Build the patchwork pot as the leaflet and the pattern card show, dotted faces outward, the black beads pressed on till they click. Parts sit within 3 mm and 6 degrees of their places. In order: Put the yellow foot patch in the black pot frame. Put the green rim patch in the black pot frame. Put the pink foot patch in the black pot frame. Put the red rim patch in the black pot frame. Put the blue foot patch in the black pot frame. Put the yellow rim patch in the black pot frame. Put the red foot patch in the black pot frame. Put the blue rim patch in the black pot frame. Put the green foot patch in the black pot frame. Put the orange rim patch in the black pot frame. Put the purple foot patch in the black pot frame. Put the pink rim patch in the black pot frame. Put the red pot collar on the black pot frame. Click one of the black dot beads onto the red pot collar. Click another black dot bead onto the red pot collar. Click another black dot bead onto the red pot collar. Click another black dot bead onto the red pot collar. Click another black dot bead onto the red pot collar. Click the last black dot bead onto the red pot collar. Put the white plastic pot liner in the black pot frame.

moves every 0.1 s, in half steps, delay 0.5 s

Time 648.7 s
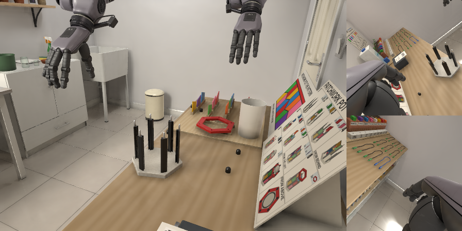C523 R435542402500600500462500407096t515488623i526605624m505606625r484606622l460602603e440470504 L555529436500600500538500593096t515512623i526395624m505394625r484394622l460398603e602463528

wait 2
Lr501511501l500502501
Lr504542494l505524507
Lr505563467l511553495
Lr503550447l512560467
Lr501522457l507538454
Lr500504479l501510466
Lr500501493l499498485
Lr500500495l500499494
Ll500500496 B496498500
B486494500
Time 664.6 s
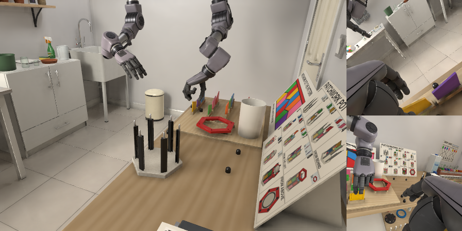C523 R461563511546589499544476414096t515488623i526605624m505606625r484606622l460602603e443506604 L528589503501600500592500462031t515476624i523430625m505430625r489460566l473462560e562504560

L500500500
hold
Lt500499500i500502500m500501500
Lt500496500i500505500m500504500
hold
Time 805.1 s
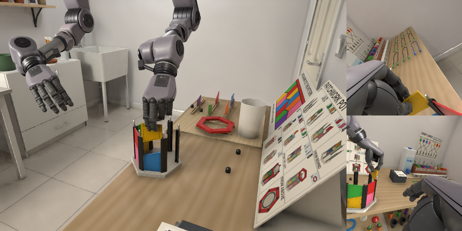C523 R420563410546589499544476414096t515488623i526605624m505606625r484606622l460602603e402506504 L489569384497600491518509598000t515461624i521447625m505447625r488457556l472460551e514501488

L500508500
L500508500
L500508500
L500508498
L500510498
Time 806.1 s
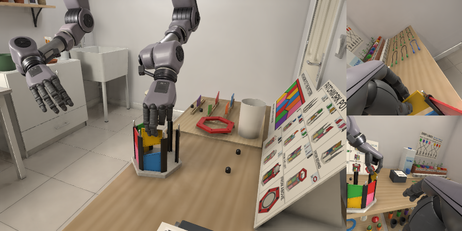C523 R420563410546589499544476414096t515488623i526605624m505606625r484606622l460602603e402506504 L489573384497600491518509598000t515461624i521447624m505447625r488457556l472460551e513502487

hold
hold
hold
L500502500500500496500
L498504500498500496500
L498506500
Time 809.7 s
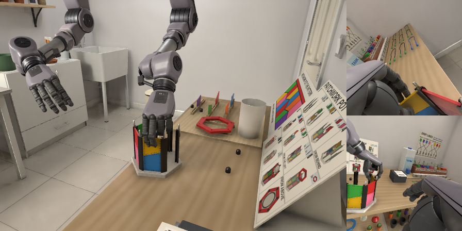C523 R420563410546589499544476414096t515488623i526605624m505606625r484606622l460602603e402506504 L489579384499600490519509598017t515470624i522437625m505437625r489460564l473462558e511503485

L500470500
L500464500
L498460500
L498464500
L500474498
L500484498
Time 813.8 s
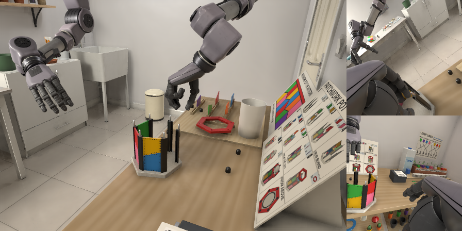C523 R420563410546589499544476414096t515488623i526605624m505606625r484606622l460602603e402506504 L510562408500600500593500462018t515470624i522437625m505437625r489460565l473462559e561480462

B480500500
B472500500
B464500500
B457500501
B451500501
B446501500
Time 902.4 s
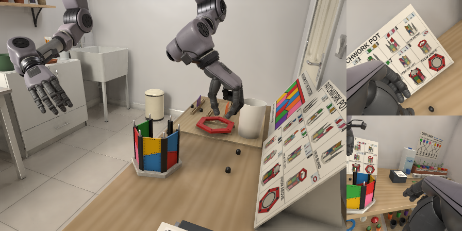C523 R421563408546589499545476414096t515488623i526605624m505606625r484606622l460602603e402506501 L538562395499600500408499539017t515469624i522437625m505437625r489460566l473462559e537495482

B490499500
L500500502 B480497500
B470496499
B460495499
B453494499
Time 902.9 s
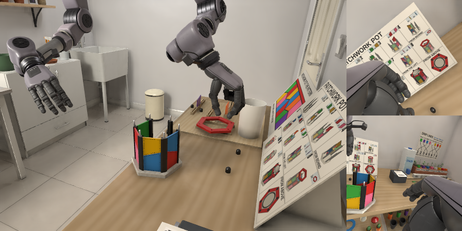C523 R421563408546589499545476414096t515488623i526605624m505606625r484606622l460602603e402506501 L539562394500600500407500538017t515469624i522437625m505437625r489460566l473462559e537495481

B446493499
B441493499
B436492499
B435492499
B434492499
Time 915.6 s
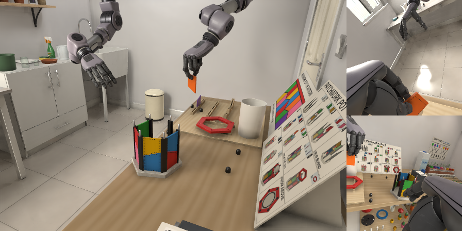C523 R435563466546589498544476413096t515488623i526605624m505606625r484606622l460602603e417506560 L519553462499600500592501539000t515461624i521446625m505447625r488458556l472460551e582471531

B557508500
B551507500
B542506500
Lm500507497r500499500l500499500 B534504500
B524503500
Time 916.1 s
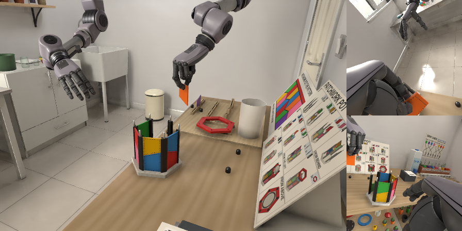C523 R426563435546589499544476413096t515488623i526605624m505606625r484606622l460602603e410506532 L510553430499600500592501539000t515461624i521446625m505447625r488458556l472460551e575471502

B515502500
hold
hold
hold
hold
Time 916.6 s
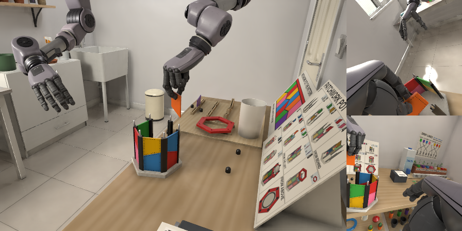C523 R420563410546589499544476413096t515488623i526605624m505606625r484606622l460602603e402506504 L504553405499600500592501539000t515460624i521446625m505447626r488457556l472460551e567471474

hold
hold
hold
L500502500500502500500
L502506502498506502500
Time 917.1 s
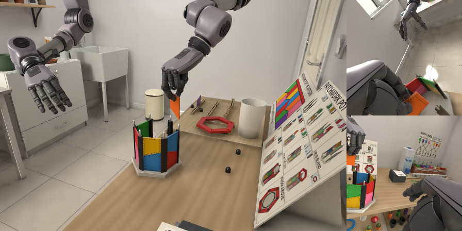C523 R420563409546589499544476413096t515488623i526605624m505606625r484606622l460602603e402506503 L504553404499600500592501539000t515460624i521446625m505447626r488457556l472459551e567471473

L504508504496508504500
L504510504496510504500
L502510502
L500510500
L498512500
L498512500
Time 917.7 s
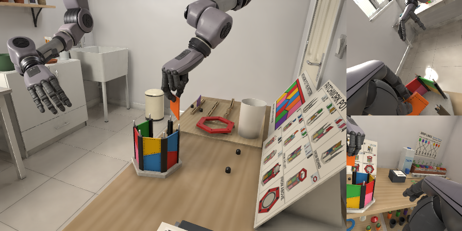C523 R420563409546589499544476413096t515488623i526605624m505606625r484606622l460602603e402506503 L504554404498600499593502536000t515460624i521446625m505447626r488457556l472459551e567471473

L500510500
L502510502
L500510500
L498512500
L500510500500502500500
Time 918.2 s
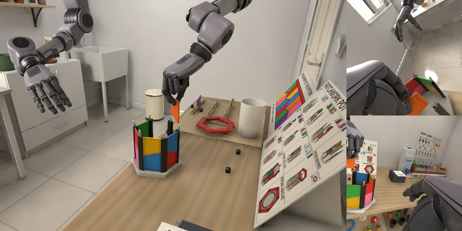C523 R420563409546589499544476413096t515488623i526605624m505606625r484606622l460602603e402506503 L504557404497600498594504533000t515460624i521446625m505447626r488457556l472459551e566472473

hold
hold
hold
hold
hold
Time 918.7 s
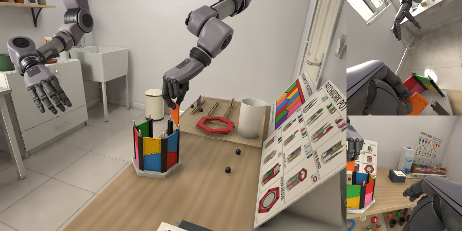C523 R420563409546589499544476413096t515488623i526605624m505606625r484606622l460602603e402506503 L504560405497600498595504532000t515460624i521446625m505447626r488457556l472459551e563475474

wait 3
L500500502
L500502502
L500506502
L500508500
L500506500500498502500
L502506500
L502508500
L500508500
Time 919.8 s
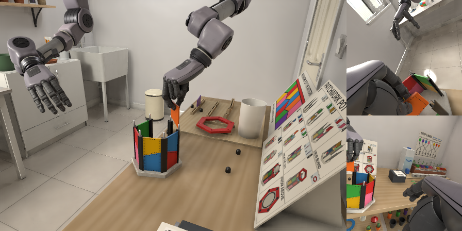C523 R420563409546589499544476413096t515488623i526605624m505606625r484606622l460602603e402506503 L504561405497600498595504532000t515460624i521446625m505447626r488457556l472459551e563475474

L500508500
L502506498
L500506498
L500506498
L500506500
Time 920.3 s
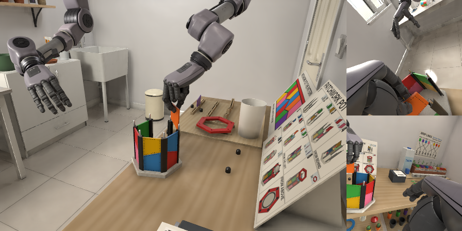C523 R420563409546589499544476413096t515488623i526605624m505606625r484606622l460602603e402506503 L504563405496600498594505533000t515460624i521446625m505447626r488457556l472459551e562476475

L500506500
L500506500
L500508502
L500510502
L500512500
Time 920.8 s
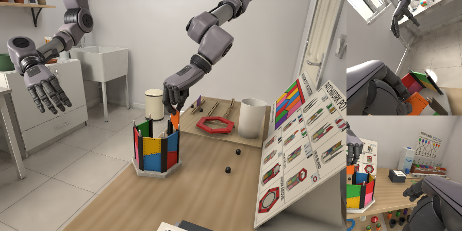C523 R420563409546589499544476413096t515488623i526605624m505606625r484606622l460602603e402506503 L504564405496600498594505533000t515460624i521446625m505447626r488457556l472459551e561478475

L500512500m500508496
L500510500
L500510500
L500512500
L500512500
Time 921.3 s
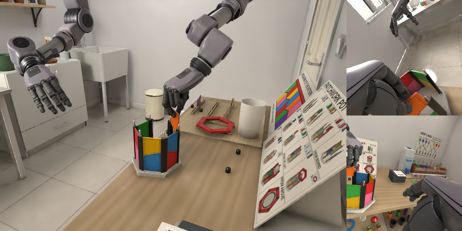C523 R420563409546589499544476413096t515488623i526605624m505606625r484606622l460602603e402506503 L504567405496600498594505533000t515460624i521446625m505447626r488457556l472459551e559480476

L500510500
L500510500
L500510500
L500510500
L500510502
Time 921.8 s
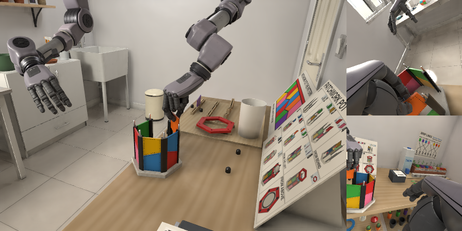C523 R420563409546589499544476413096t515488623i526605624m505606625r484606622l460602603e402506503 L504570405496600498594505533000t515460624i521446625m505447626r488457556l472459551e557482476

L500510502
L500510502
L500510500
L500510500
L502510500
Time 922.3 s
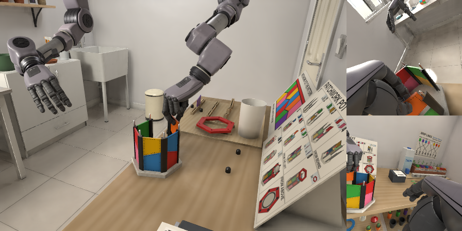C523 R420563409546589499544476413096t515488623i526605624m505606625r484606622l460602603e402506503 L504573405496600498594505533000t515460624i521446625m505447626r488457556l472459551e554484476

L502510500
L500512500
L500512502
L500512502
hold
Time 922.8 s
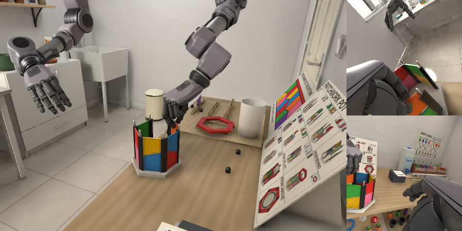C523 R420563409546589499544476413096t515488623i526605624m505606625r484606622l460602603e402506503 L504575405496600498594505533000t515460624i521446625m505447626r488457556l472459551e553485476

hold
Lt503485495
Lt501493498i500504499m500504498
Lt499500500i500499500m500501500
Lt500501500m500499500
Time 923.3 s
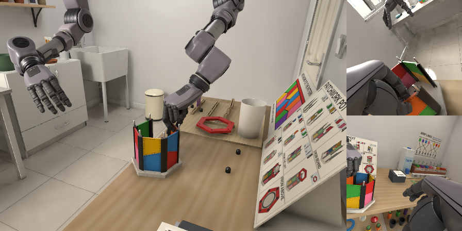C523 R420563409546589499544476413096t515488623i526605624m505606625r484606622l460602603e402506503 L504579405496600498594505533000t515460624i521446625m505447626r488457556l472459551e550487476

hold
Lt500501500i500499500m500499500
Li500499500m500499500
Lt500505499i501495499m500494499r500501501l500500501
Lt500507500i501493500m500491499r500501505l500501504
Lm500493499r500501505l501503506
Lr500501505l501502506
Lr500501505
Lr500501505l500500502
L500498500t501500500
L500494500
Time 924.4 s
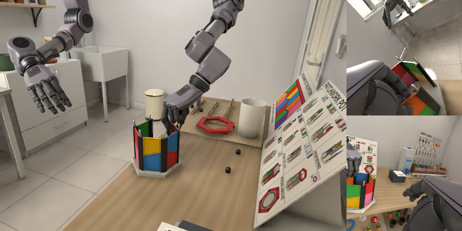C523 R420563409546589499544476413096t515488623i526605624m505606625r484606622l460602603e402506503 L504579405496600498594505533014t514467624i522438625m505438625r488458559l472460554e551487476

L500494500l500500501
hold
hold
L500498500
L500492500
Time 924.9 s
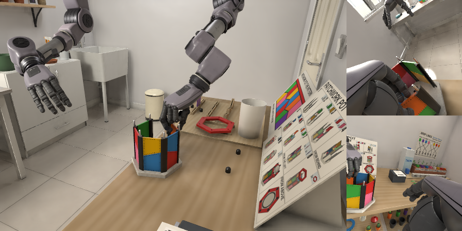C523 R420563409546589499544476413096t515488623i526605624m505606625r484606622l460602603e402506503 L504578405496600498594505533018t515469624i522437625m505437625r489459566l473462559e551487476

L500484500
L500476500
L500470500
L500466500
L500468500
L500478498
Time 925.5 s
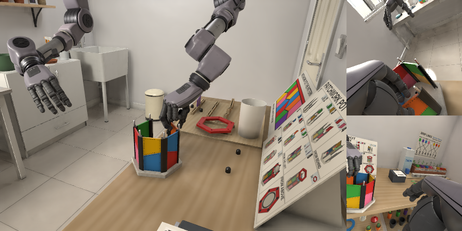C523 R420563409546589499544476413096t515488623i526605624m505606625r484606622l460602603e402506503 L504577405496600498594505533018t515469624i522437625m505437625r489459566l473462560e552486476

L500488500
L500492500500492500500
L500490500500484500500
L498490500500474500500
L500488500500466498500
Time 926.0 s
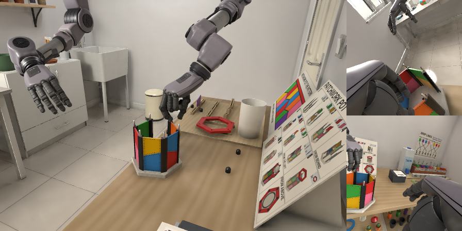C523 R420563409547588499544476413096t515488623i526605624m505606625r484606622l460602603e402506503 L504568405496600498594505533018t515469624i522437625m505437625r489459566l473462560e558480476

L500488500500462498500
L502488502500462500500
L504488500500462500500
L508490499500462498500
L510492497500462498500
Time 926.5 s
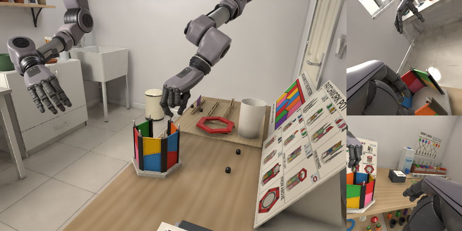C523 R420563409547589499544476413096t515488623i526605624m505606625r484606622l460602603e402506503 L504565405497600497588504547018t515469624i522437625m505437625r489459566l473462560e557479481

L510496497500462500500
L512498497500462500500
L512498497500462498500
L512500497500460498500
L512500497500460500500
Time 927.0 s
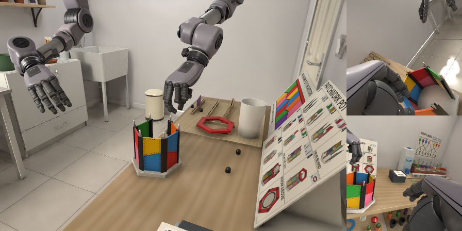C523 R420563409547589499544476413096t515488623i526605624m505606625r484606622l460602603e402506503 L506562405498600497566503575018t515469624i522437625m505436625r489459566l473462560e551480491

L512500497500462500500
L512500497500464498500
L512502497500462498500
L512502499502462500500
L512500497502462500500
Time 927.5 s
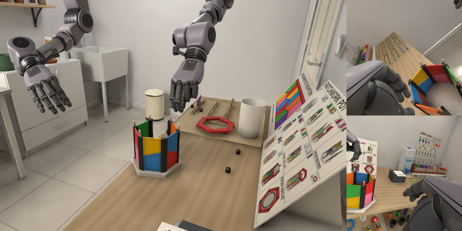C523 R420563409546589499544476413096t515488623i526605624m505606625r484606622l460602603e402506503 L509561404499600498535502594018t515469624i522437625m505436625r489459566l473462560e543483498

L514500495500460500500
L514502497500462500500
L514502499500462500500
L514500497500462498500
L512500497500462498500
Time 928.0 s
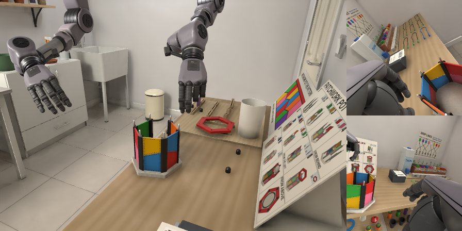C523 R420563409546589499544476413096t515488623i526605624m505606625r484606622l460602603e402506503 L512562403500600498504502600018t515469624i522437625m505436625r489459566l473462560e538486501

L512502497502462500500
L512502499502464500500
L514500497500462500500
L514500497500462500500
L512502497502464500500
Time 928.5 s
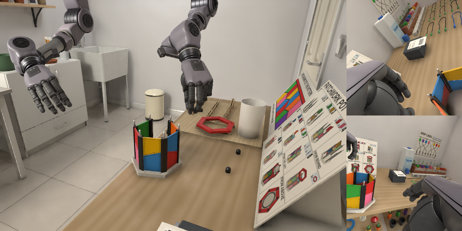C523 R420563409546589499544476413096t515488623i526605624m505606625r484606622l460602603e402506503 L516562402501600499464502593018t515469624i522437625m505436625r489459566l473462560e529490500

L512502497502462500500
L512500497500462500500
L514500497500462500500
L514498497502464500500
L510498497502470500500
